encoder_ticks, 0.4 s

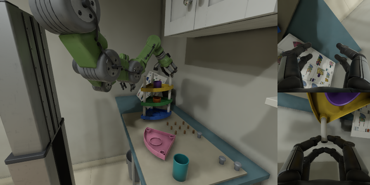R joints -47 33 31 57 128 102 86, 609 244 326, 64 17 -75, -26 97 0, 10, tips 19 -11 145, 18 15 146, -18 6 142, -18 -4 142. L joints 51 -5 35 93 125 145 24, 357 527 168, 16 14 -98, -66 75 0, 66, tips 18 41 147, 18 -41 147, -18 -41 147, -18 41 147. Torso joints 847. Base. Camera 147 -586 478, 25 92 -29, 96 -26 0
1510,2425,2396,2697,3501,3205,3027,10,19,-11,145,18,15,146,-18,6,142,-18,-4,142,2630,1991,2447,3107,3468,3693,2319,66,18,41,147,18,-41,147,-18,-41,147,-18,41,147,847,0,0,2048

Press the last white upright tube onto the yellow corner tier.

1510,2423,2398,2699,3499,3208,3025,13,19,-12,145,18,16,146,-18,7,143,-18,-5,142,2630,1991,2446,3107,3468,3693,2319,66,19,41,147,18,-41,147,-18,-41,147,-18,41,147,848,0,0,2048
